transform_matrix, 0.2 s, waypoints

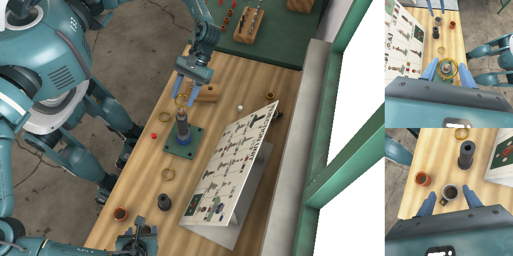R 445 -315 72, -24 53 -81, 91 41 0, 64. L 431 67 265, -16 -66 -73, -97 24 0, 50. Base. Camera 682 -443 1032, -20 47 -86, 93 36 -2
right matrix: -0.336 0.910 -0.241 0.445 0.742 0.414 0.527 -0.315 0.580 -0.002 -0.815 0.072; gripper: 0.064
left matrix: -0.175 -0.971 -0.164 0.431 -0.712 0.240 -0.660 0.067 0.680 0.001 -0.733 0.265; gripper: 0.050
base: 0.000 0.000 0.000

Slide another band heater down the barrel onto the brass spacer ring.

right matrix: -0.336 0.912 -0.234 0.444 0.746 0.409 0.526 -0.317 0.575 0.002 -0.818 0.065
left matrix: -0.225 -0.952 -0.210 0.427 -0.698 0.307 -0.647 0.058 0.680 0.001 -0.733 0.236; gripper: 0.040
